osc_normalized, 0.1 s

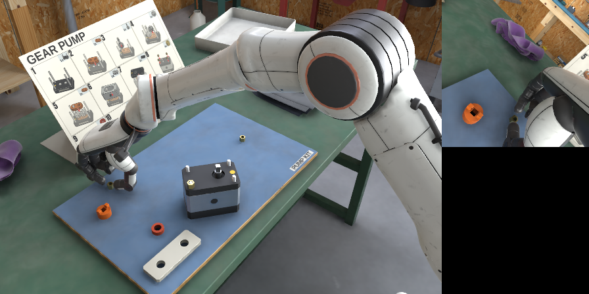R 801 -20 16, 0 0 -100, 97 24 0, 9, tips 24 45 155, 25 89 157, 9 62 105, -14 58 93, -31 55 84. Base. Camera 199 396 708, 44 -62 -64, -82 -58 0

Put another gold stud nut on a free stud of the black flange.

[0.004, -0.002, -0.004, 0.000, 0.000, 0.000, 0.86, 0.000, 0.000, 0.000, 0.000, 0.000, 0.000, 0.000, 0.000, 0.000, 0.000, 0.000, 0.000, 0.000, 0.000, 0.000, 0.000, 0.000, 0.000]
